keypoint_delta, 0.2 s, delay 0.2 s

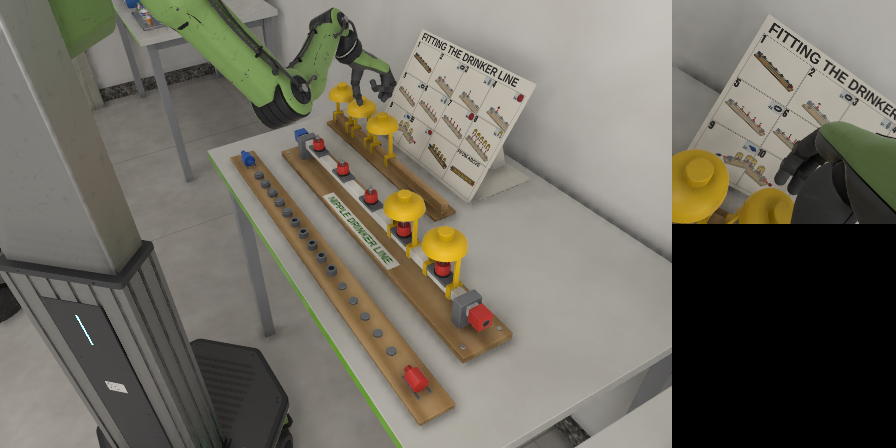R 48 600 1219, -1 100 0, 93 1 37, 44, tips 15 17 124, 24 76 125, 6 76 125, -10 40 66. Base. Camera 786, -4 63 77, 100 7 0

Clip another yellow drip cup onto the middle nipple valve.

R522522494495501499505501499t500500500i500500500m500500500r500500500 B500500500
